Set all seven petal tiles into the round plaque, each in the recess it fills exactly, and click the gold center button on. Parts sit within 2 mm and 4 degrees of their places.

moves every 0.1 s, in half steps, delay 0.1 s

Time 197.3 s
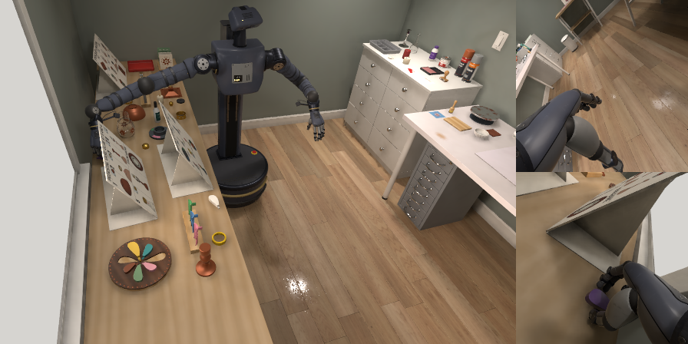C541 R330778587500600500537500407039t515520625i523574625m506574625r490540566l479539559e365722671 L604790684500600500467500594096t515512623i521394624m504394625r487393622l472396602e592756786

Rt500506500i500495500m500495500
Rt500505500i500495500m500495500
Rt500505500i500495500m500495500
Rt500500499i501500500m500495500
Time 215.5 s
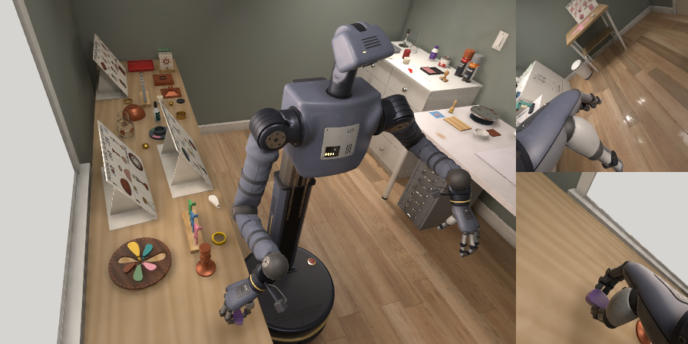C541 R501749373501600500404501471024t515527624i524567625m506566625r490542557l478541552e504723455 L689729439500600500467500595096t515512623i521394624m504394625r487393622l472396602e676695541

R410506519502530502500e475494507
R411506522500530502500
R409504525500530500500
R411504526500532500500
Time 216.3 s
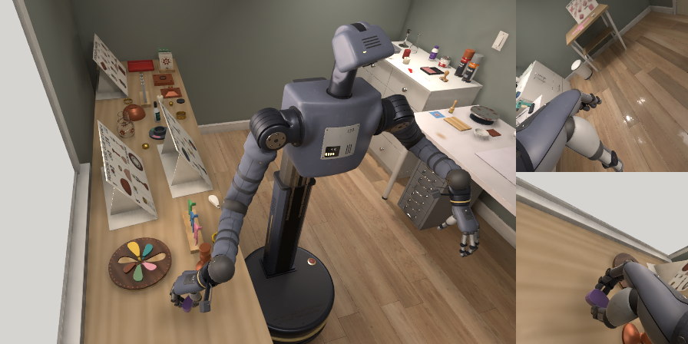C541 R462751384500600500402500519024t515527624i524567625m506566625r490542557l478541552e496721457 L689729439500600500467500595096t515512623i521394624m504394625r487393622l472396602e676695541

R428510535500534500500
R433508532500534502500
R435508532500534502500
R435508532500534502500
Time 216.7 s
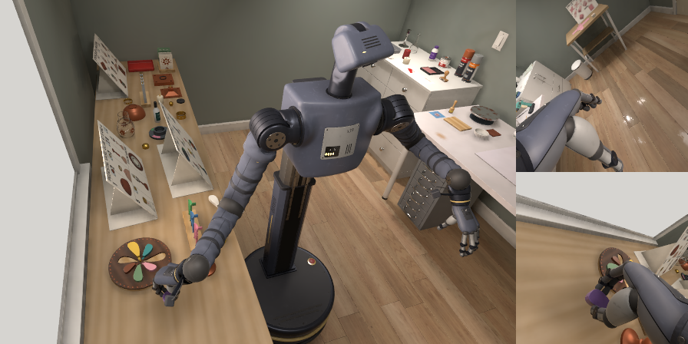C541 R446753391500600500410500544024t515526625i524566625m507565625r490542557l478541552e493721456 L689729439500600500467500595096t515512623i521394624m504394625r487393622l472396602e676695541

R435510530500534500500
R435510530500534500500e476488482
R437510531500534502500
R439510533500534502500
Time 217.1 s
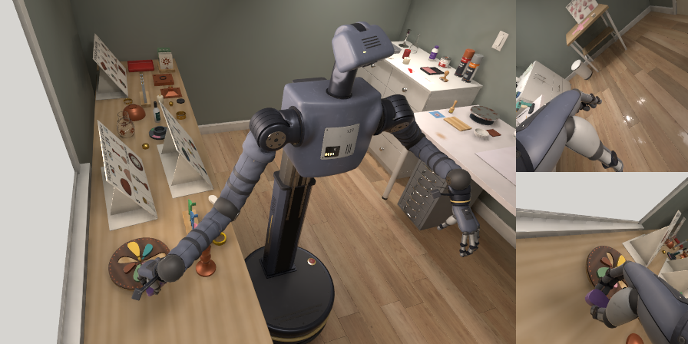C541 R432756398501600500425500566024t515526625i524566625m507565625r490542558l478541552e489719453 L689729439500600500467500595096t515512623i521394624m504394625r487393622l472396602e676695541

R443510532500534500500
R446510534500534500500
R447510540500534500500
R441512551500530502500t501508498i500496499m499498499
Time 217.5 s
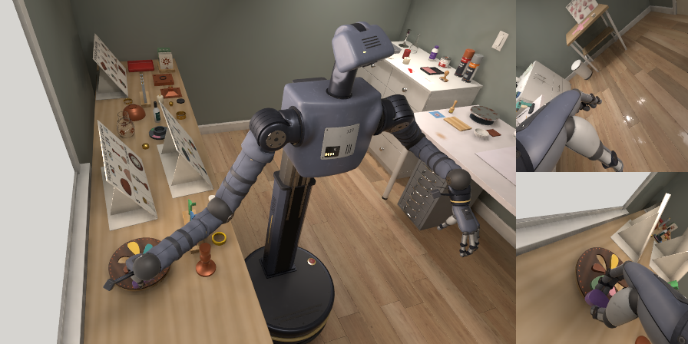C541 R419758405501600500445501583024t515526625i524566625m507565625r490542557l478541552e484716448 L689729439500600500467500595096t515512623i521394624m504394625r487393622l472396602e676695541

R436514564502528502500
R437514570502528500500
R442510567500530500500
R452510565500528502500
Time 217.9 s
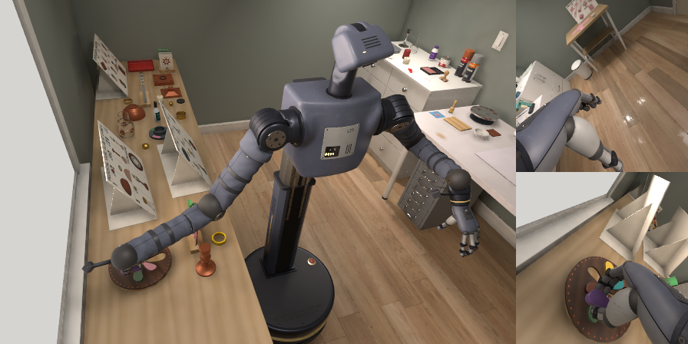C541 R406761419501600500465500594024t515527624i524566625m506566625r490542558l478541552e477712447 L688729439500600500467500595096t515512623i521394624m504394625r487393622l472396602e676695541

R458510562500526502500
R466506552500522500500
R473502538500516500500
R483502526500512502500
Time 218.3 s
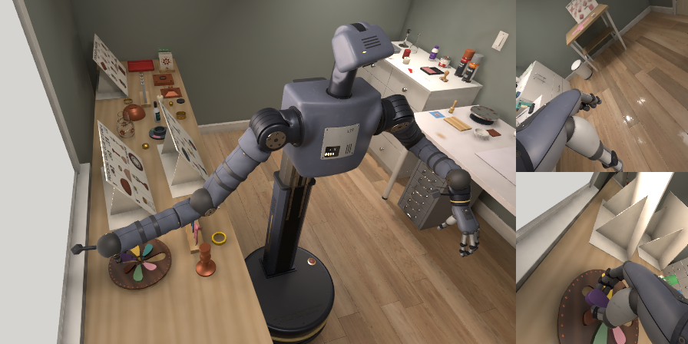C541 R397763432501600500482500598024t515527624i524566625m506566625r490542558l478541552e471707448 L689729439500600500467500595096t515512623i521394624m504394625r487393622l472396602e676695541

R489502517
R495500507500502500500
R498498500
hold
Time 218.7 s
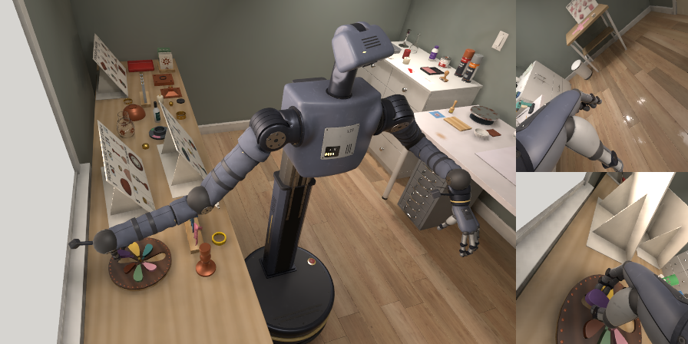C541 R395764435500600500487500599024t515527624i524566625m506566625r490542558l478541552e468705449 L689729439500600500467500595096t515512623i521394624m504394625r487393622l472396602e676695541

hold
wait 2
R502500500
hold
hold
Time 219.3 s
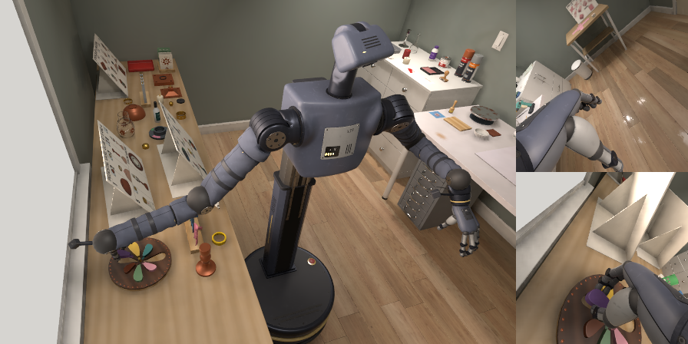C541 R395764434500600500487500599024t515527624i524566625m506566625r490542558l478541552e468705448 L689729439500600500467500595096t515512623i521394624m504394625r487393622l472396602e676695541

hold
R502504502500500502500
R503508505
R506512509501502504500
R506518509501502504500
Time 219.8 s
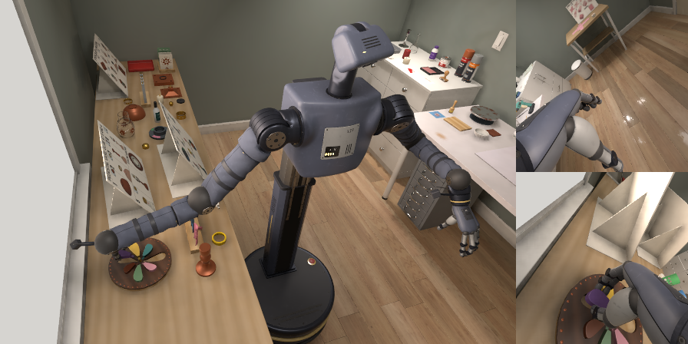C541 R395765435499600500487500599024t515527624i524566625m506566625r490542557l478541552e469706449 L689729439500600500467500595096t515512623i521394624m504394625r487393622l472396602e676695541

R508522509
R506522507500500502500
R503520504
R502516502
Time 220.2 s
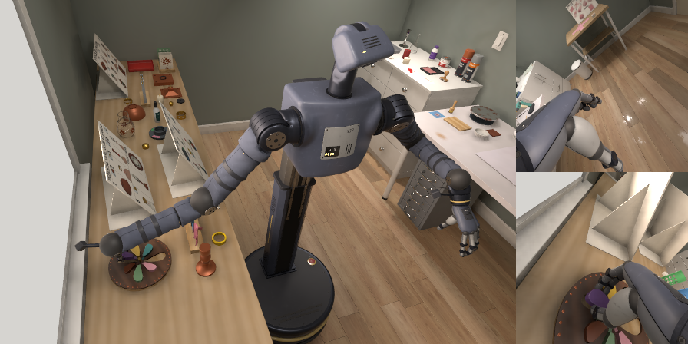C541 R397770437497600500487499599024t515527624i524566625m506566625r490542558l478541552e471708450 L689729439500600500467500595096t515512623i521394624m504394625r487393622l472396602e676695541

R502510500
R502506500
hold
hold
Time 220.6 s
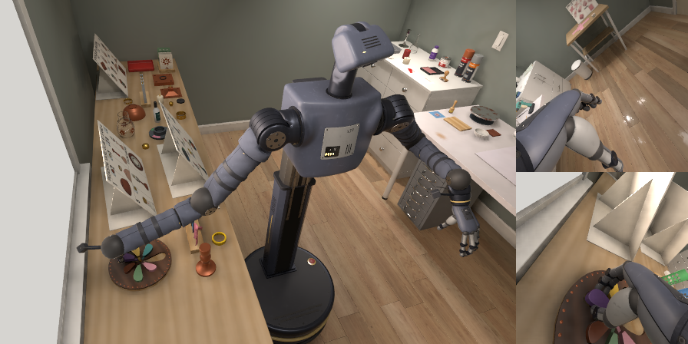C541 R397772437497600500487499599024t515527624i524566625m506566625r490542558l478541552e471708450 L689729439500600500467500595096t515512623i521394624m504394625r487393622l472396602e676695541

hold
R498502498
R495502497
hold
hold
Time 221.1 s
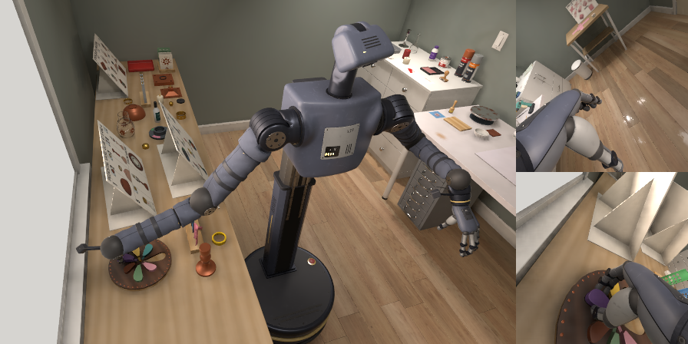C541 R396772436497600500488499599024t515527624i524566625m506566625r490542557l478541552e470707449 L689729439500600500467500595096t515512623i521394624m504394625r487393622l472396602e676695541

R500500500
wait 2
R500500502i499496499m500498500
R503502504500498500500
hold
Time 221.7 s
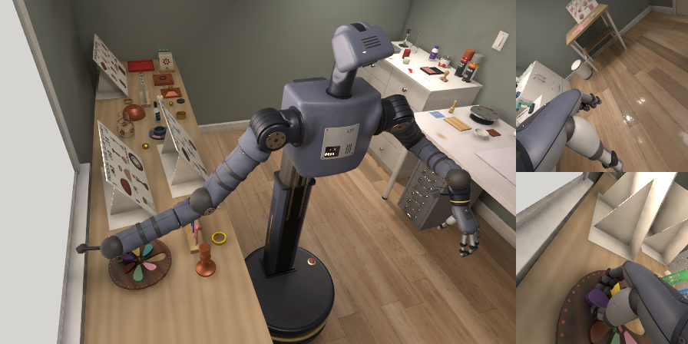C541 R396772437497600500487499599024t515527624i524567625m506566625r490542558l478541552e470707449 L689729439500600500467500595096t515512623i521394624m504394625r487393622l472396602e676695541

hold
hold
R498500500
R498502498502500498500
R500502498
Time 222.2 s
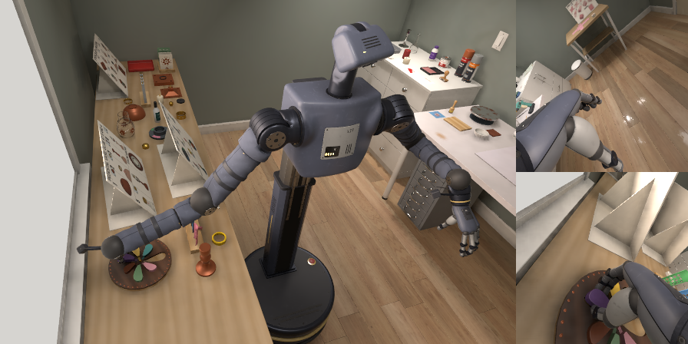C541 R396773437497600500487499599024t515527624i524567625m506566625r490542557l478541552e471708449 L689729439500600500467500595096t515512623i521394624m504394625r487393622l472396602e676695541

R500502498
hold
hold
hold
R502500500502498498500
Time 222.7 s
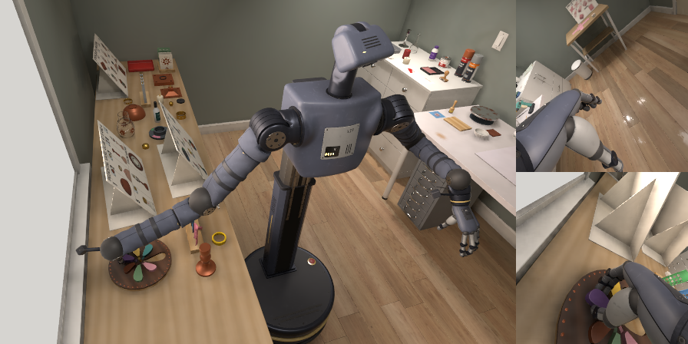C541 R396773436498600501487499599024t515527624i524567625m506566625r490542558l478541552e470707448 L689729439500600500467500595096t515512623i521394624m504394625r487393622l472396602e676695541

hold
R500500500502500498500
hold
hold
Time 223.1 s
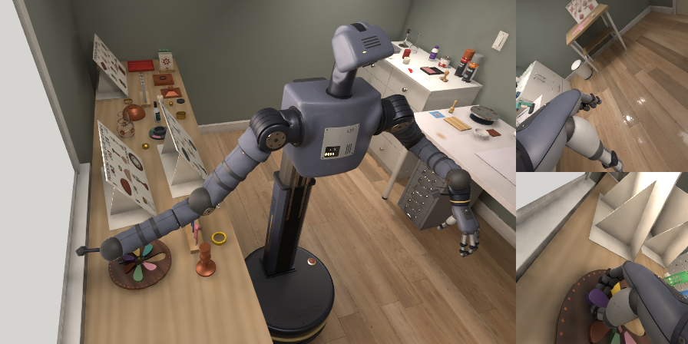C541 R397773436500600502486498599024t515527624i524567625m506566625r490542558l478541552e469706448 L689729439500600500467500595096t515512623i521394624m504394625r487393622l472396602e676695541

R500500502
R500502502500500498500
hold
hold
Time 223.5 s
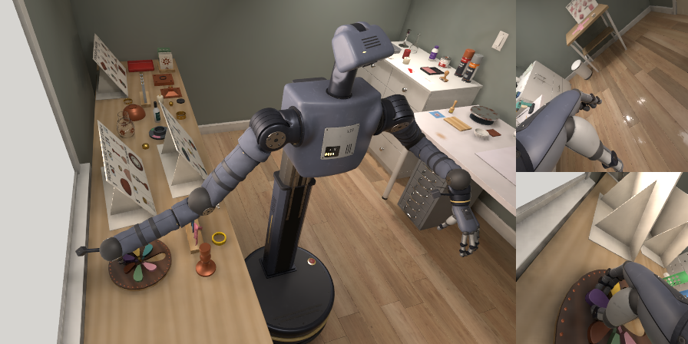C541 R397774437500600502486498599024t515527624i524567625m506566625r490542558l478541552e469706448 L689729439500600500467500595096t515512623i521394624m504394625r487393622l472396602e676695541

Rt500505499i499497499
Rt500502500i500499500m500499500
Rt500499500i500501500m500501500
Rt500498500i500502500m500502500
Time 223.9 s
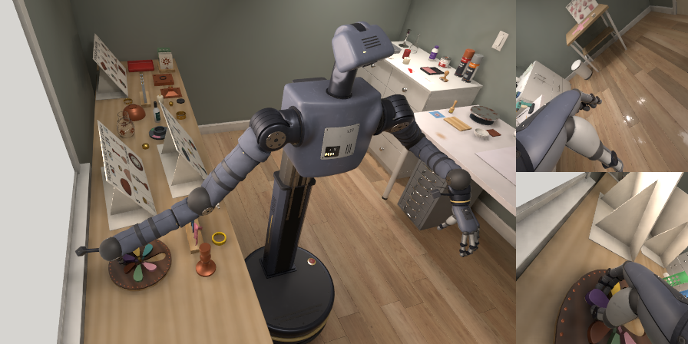C541 R397774437501600502486498599025t515526625i524567625m506566626r490542558l478541552e469706448 L689729439500600500467500595096t515512623i521394624m504394625r487393622l472396602e676695541

Rt500497500i500503500m500504500
Rt500496500i500503500m500504500
hold
Rt500497500
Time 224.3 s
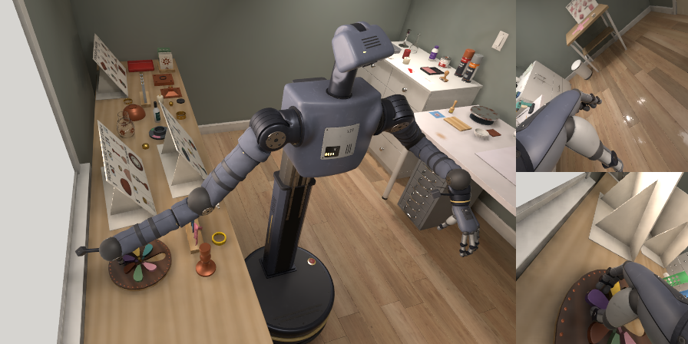C541 R397774437501600502486498599033t515523624i524571625m506571626r490542558l478541552e469706448 L689729439500600500467500595096t515512623i521394624m504394625r487393622l472396602e676695541

hold
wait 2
R500490498
R500476498
R503456495r500500502l500498502e503506516
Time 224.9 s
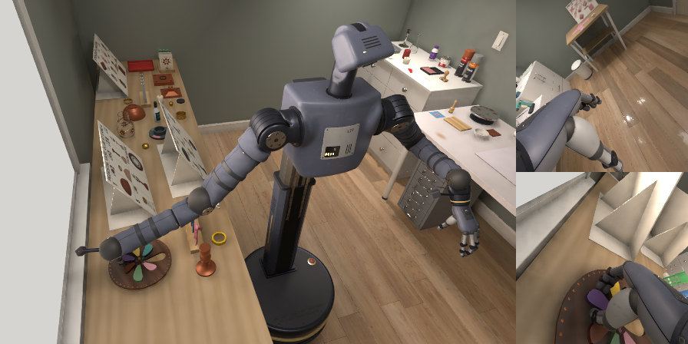C541 R397773436501600502486498599035t515521624i524571625m506571626r490542558l478541552e469706448 L689729439500600500467500595096t515512623i521394624m504394625r487393622l472396602e676695541

R512444487t500501500r500500504l501498503
R528454466498488500500r500499503l500499506
R542472444498476500500r500500502
R547486431500472498500r500500502l500500503
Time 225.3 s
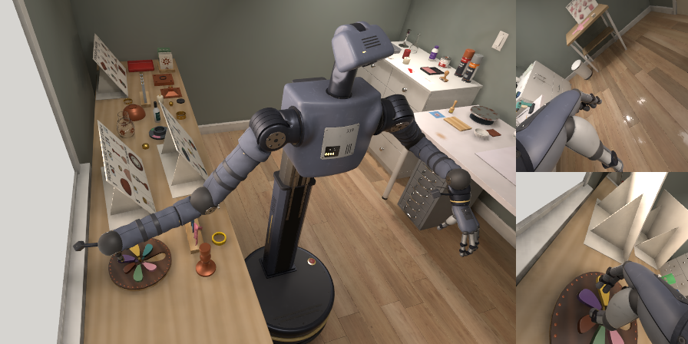C541 R398764434500600502485498599035t515522624i524571625m506571626r490542560l479539555e472709451 L688729439500600500467500595096t515512623i521394624m504394625r487393622l472396602e676695541

R548490427500472498500r500500502
R550490426498470500500r500500502l501500501
R555490429498470500500r500500502
R559488439498472498500l500500501
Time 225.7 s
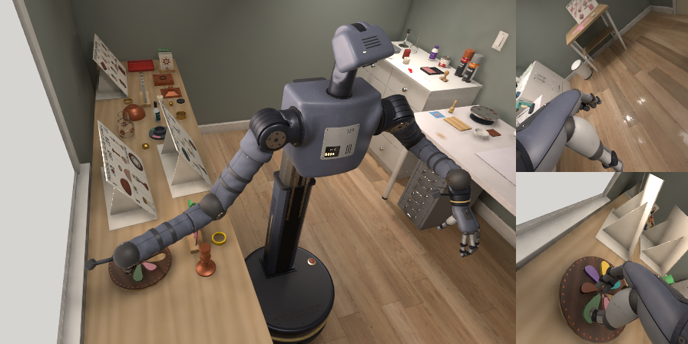C541 R410760417500600501461499592034t515522624i524571625m506571626r490542563l479539559e479713449 L689729439500600500467500595096t515512623i521394624m504394625r487393622l472396602e676695541

R559488449498472498500r500499501e526514509
R555490458498468500500r500499501
R550492465500466500500
R553490469500466498500r500499501
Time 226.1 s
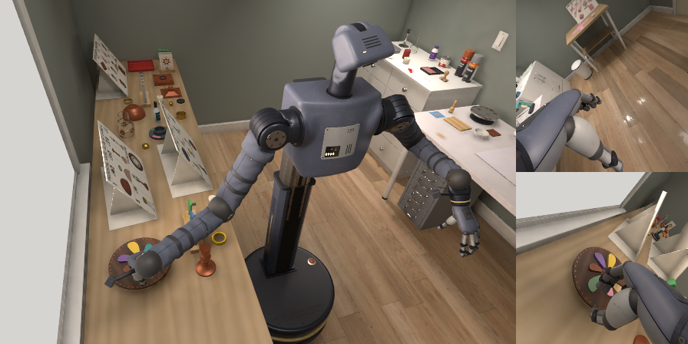C541 R423757405500600500441500581034t515522624i524571625m506571626r490541565l478539560e486716450 L689729439500600500467500595096t515512623i521394624m504394625r487393622l472396602e676694541

R557490468500466498500
R561488467500466500500
R565488466500466500500
R567488468500466500500
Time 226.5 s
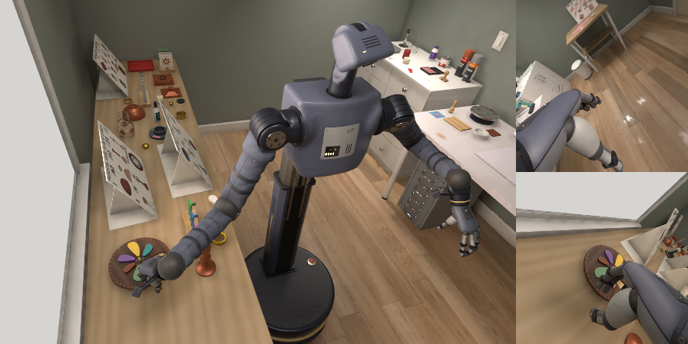C541 R435755398500600500422500563034t515522624i524571625m506571626r490540566l478539560e490719454 L689729439500600500467500595096t515512623i521394624m504394625r487393622l472396602e676694541

R565488466500466500500e510506516
R564490464500466498500
R562490463500466498500
R566490466500466500500
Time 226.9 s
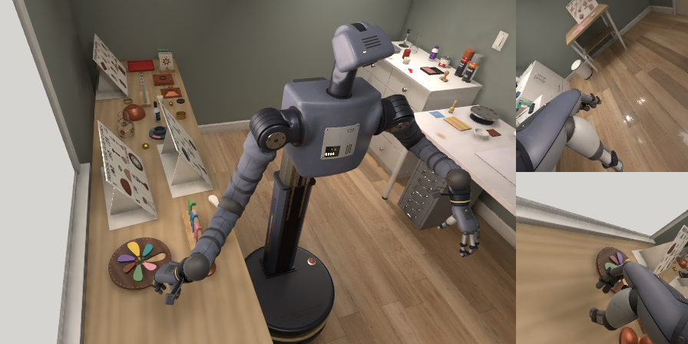C541 R450752391500600500408500540034t515522624i524571625m506571626r490540566l478539560e493721457 L689729439500600500467500595096t515512623i521394624m504394625r487393622l472396602e676695541

R571488469500464500500
R574488471500464498500
R578490472498466498500
R582494473498466500500e509504502
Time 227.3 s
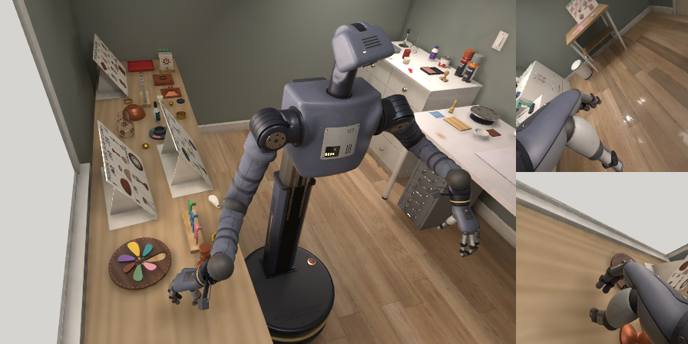C541 R466750383500600500401500514034t515522624i524571625m506571626r490540566l478539560e496722458 L689729439500600500467500595096t515512623i521394624m504394625r487393622l472396602e676695541

R583496475500466500500
R585498478500466498500
R590496480500466498500
R591498477500466500500
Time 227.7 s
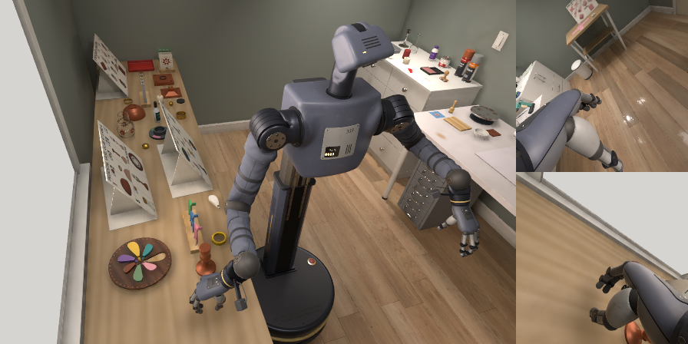C541 R482749379500600500400500491034t515522624i524571625m506571626r490540566l478539560e499723459 L689729439500600500467500595096t515512623i521394624m504394625r487393622l472396602e676695541

R593498475500466500500e514500487
R591498477500466500500
R589498478500464498500
R591498477500464498500
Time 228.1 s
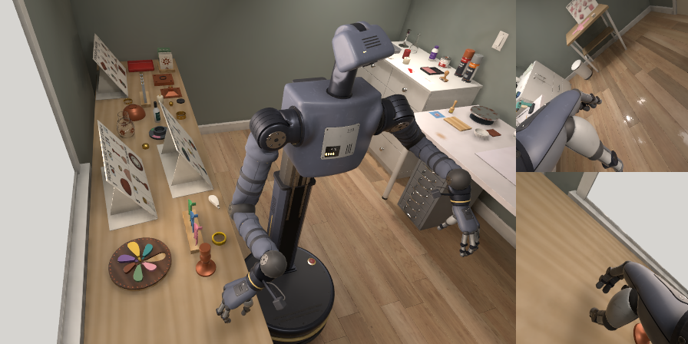C541 R505748373499600500407499463034t515522624i524571625m506571626r490540566l478539560e503723456 L689729439500600500467500595096t515512623i521394624m504394625r487393622l472396602e676694541

R591496477500466498500
R589492476500466500500
R587490474500466500500e518498470
R583494479500468498500
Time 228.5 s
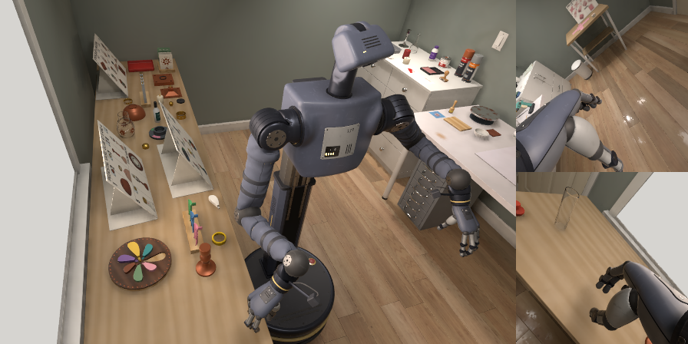C541 R525747368499600500421499439034t515522624i524571625m506571626r490540566l478539560e508723451 L689729439500600500467500595096t515512623i521394624m504394625r487393622l472396602e676694541

R576496482500472498500
R563496487500476498500
R549498490500480500500
R533500493500488500500
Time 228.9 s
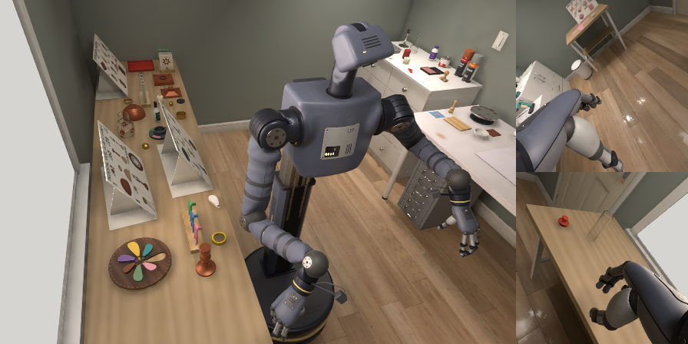C541 R541746364500600500436500423034t515522624i524571625m506571626r490540566l478539560e513723446 L689729439500600500467500595096t515512623i521394624m504394625r487393622l472396602e676695541

R519498494500494498500
R508498498500496498500
hold
R498500500
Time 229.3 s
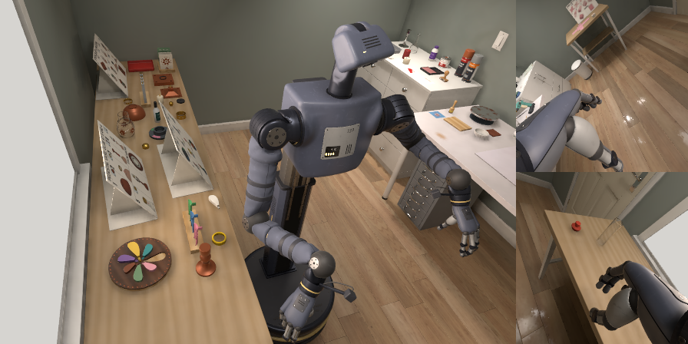C541 R547746363500600500441500419034t515522624i524571625m506571626r490540566l478539560e515723445 L689729439500600500467500595096t515512623i521394624m504394625r487393622l472396602e676695541

hold
hold
hold
B498500500
B493500500
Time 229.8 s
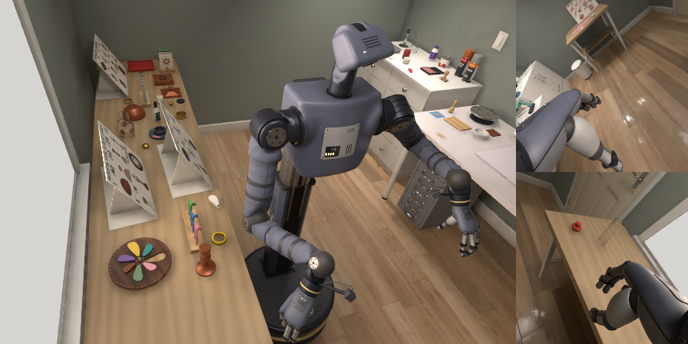C541 R546746363500600500441500419034t515522624i524571625m506571626r490540566l478539560e515723445 L689729439500600500467500595096t515512623i521394624m504394625r487393622l472396602e676695541

B486500500
B479500500
B471500500
B464500500
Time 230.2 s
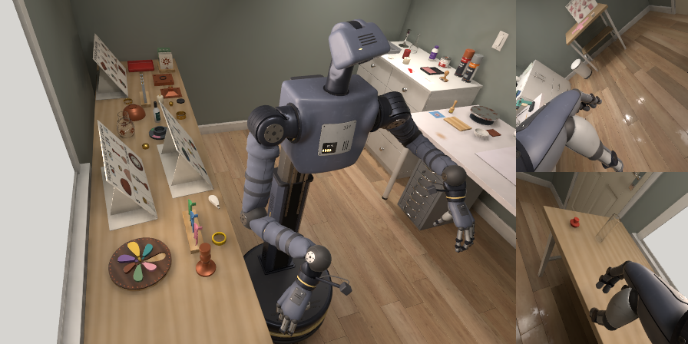C541 R544746369500600500441500419034t515522624i524571625m506571626r490540566l478539560e513723450 L686729446500600500467500595096t515512623i521394624m504394625r487393622l472396602e675694547

B458500500
B452500500
B446500501
B442500501
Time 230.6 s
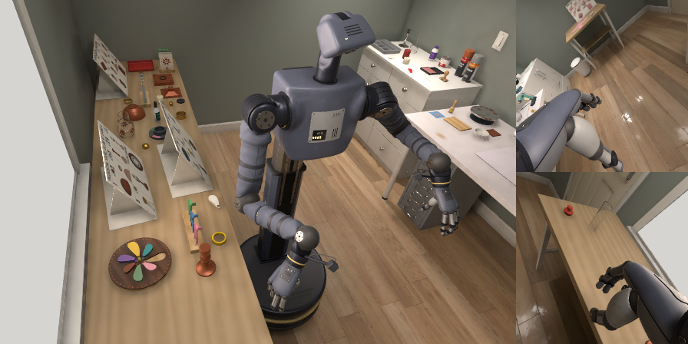C541 R538746388500600500441500419034t515522624i524571625m506571626r490540566l478539560e507723467 L680729464500600500467500595096t515512623i521394624m504394625r487393622l472396602e669694564

B438500500
B435500500
B432500500
B430500500
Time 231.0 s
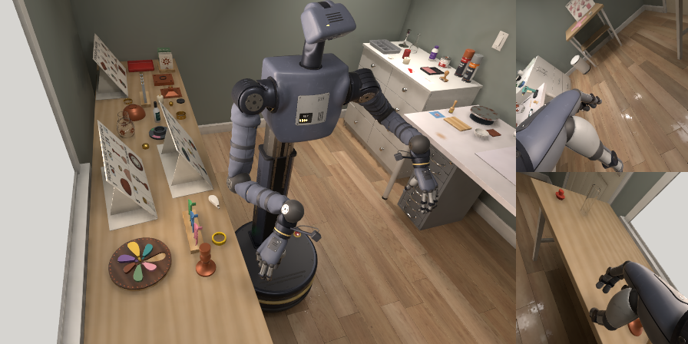C541 R529746414500600500441500419034t515522624i524571625m506571626r490540566l478539560e498723493 L671729491500600500467500594096t515512623i521394624m504394625r487393622l472396602e660694590

B429500500
B429500501
B430500501
B431500500
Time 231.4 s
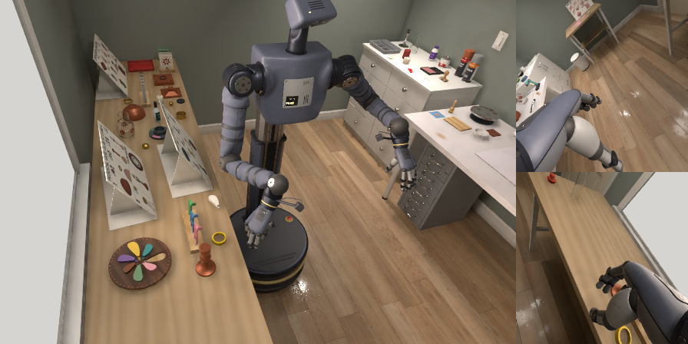C541 R519746444500600500441500419034t515522624i524571625m506571626r490540566l478539560e488723522 L661729521500600500467500594096t515512623i521394624m504394625r487393622l472396602e649695619

B434500500
B437500500
B440500501
B445500501
